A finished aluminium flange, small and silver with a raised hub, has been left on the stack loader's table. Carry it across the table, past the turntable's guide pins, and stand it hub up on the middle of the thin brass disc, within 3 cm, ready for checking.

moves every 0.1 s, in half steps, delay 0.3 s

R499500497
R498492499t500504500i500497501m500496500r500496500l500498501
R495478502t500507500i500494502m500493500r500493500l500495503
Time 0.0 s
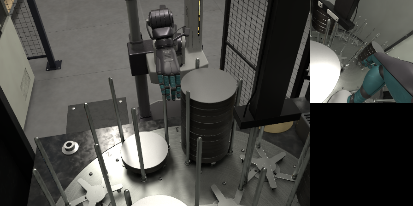C542 R502677469500600500515500401093t515490622i521603619m504605623r487605619l472601598e494642515

R478462511500502500500t500510500i500491503m500490500r500490500l500493504
R458452518500506500500t500506501i500497501m500498500r500495500l500496502
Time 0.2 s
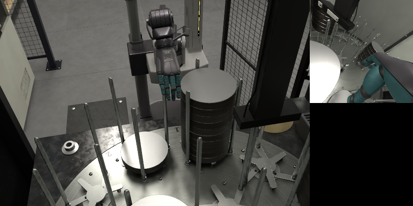C542 R502677469500600500515500401093t515490622i521603619m504605623r487605619l472601598e494642515

R435454528500510500500t501522500i500490502m500494500r500496500l500497501
R417464534500512500500t500501500i500498501m500498500r500499500l500499500
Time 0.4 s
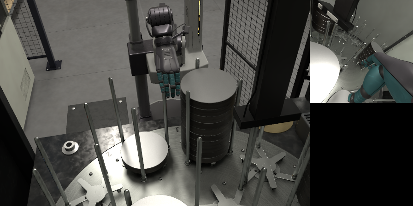C542 R501674469500600500515500401089t515496622i521599620m504600623r488600620l472598600e494640516

R404474539500512500500t500506500i500495501m500496500
R399484541502514501500t500491499i500502500m500499500l501499501
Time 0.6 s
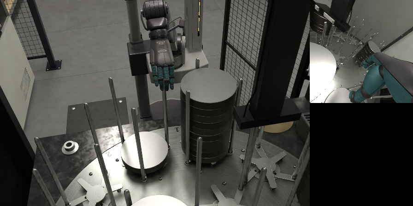C542 R495668472500600500512500401081t515500623i521596621m504597623r488596620l472595602e491636517

R397492542502516501500l501498501
R397502541502516501500m500501500l501499501
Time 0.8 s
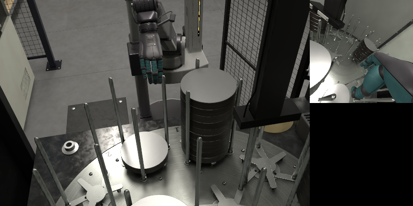C542 R486665476501600499508499400071t515507623i521592622m504594623r488595620l472594602e484632521

R399512537502516501500i500501500l500501500
R398520534500516500500
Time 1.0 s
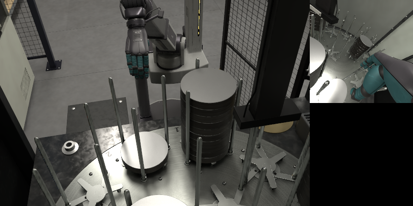C542 R474663481501600500502500400073t515505623i521592622m504594623r488595620l472594602e476631525

R399528532499516502500
R401536531501516503500
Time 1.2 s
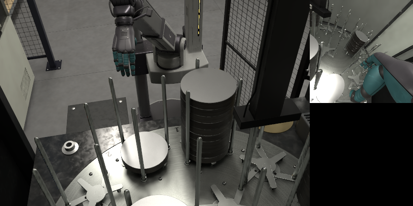C542 R463664485501600500496500400077t515501622i521593622m504594623r488595620l472593603e468631530

R405544527502516501500
R409554524502518501500
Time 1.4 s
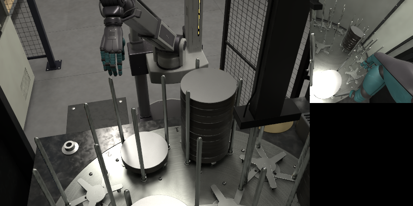C542 R452666489501600499490499400078t515501622i521593622m504594623r488595620l472594602e459632534

R413564519501518503500
R418572512501518503500
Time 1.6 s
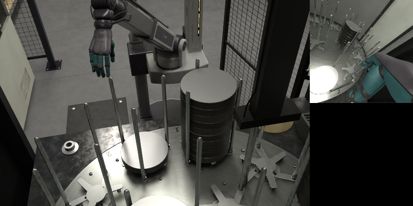C542 R441670493501600499484500401078t515501622i521593622m504594623r488595620l472594602e452636537

R419580508499518502500
R424582506499516502500
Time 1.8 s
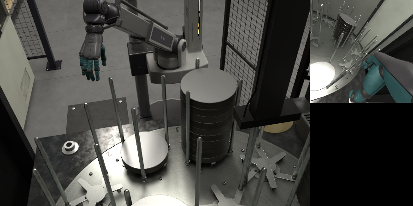C542 R431677495501600500478500403078t515501622i521593622m504594623r488595620l472594602e444641539

R429582506502516501500
R432586503502516501500
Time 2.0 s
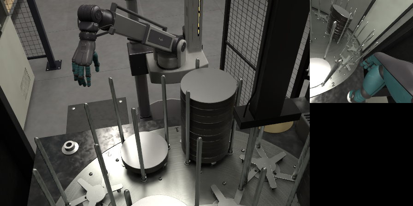C542 R422685497501600500471500404078t515501622i521593622m504594623r488595620l472594602e438648541

R435590500499516502500
R440592500499516502500
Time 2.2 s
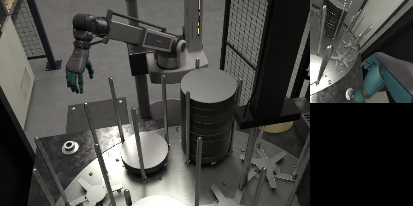C542 R414694497501600500466500406078t515501622i521593622m504594623r488595620l472594602e433656542

R444594499499516502500
R446596500499516502500
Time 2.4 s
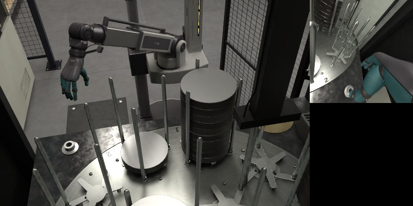C542 R406703498501600500460500408078t515501622i521593622m504594623r488595620l472594602e428664542

R451596500499516502500
R452596496500514500500
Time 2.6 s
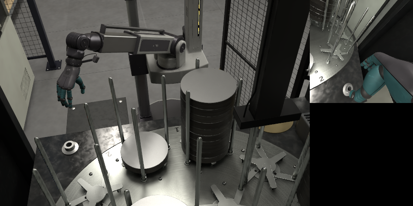C542 R400713498501600500455500411078t515501622i521593622m504594623r488595620l472594602e423673542

R453596494502514501500
R455596495501514503500
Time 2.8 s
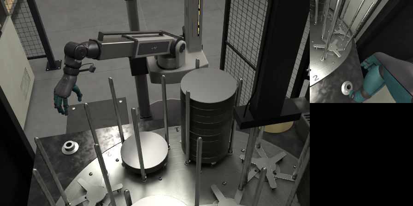C542 R394724498501600499449500414078t515501622i521593622m504594623r488595620l472594602e420682542

R457598494499512502500
R459604494499512502500
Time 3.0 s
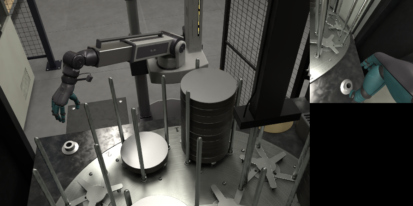C542 R388735498501600500445500417078t515501622i521593622m504594623r488595620l472594602e416691542

R465600495500510500500
R474590496500508500500
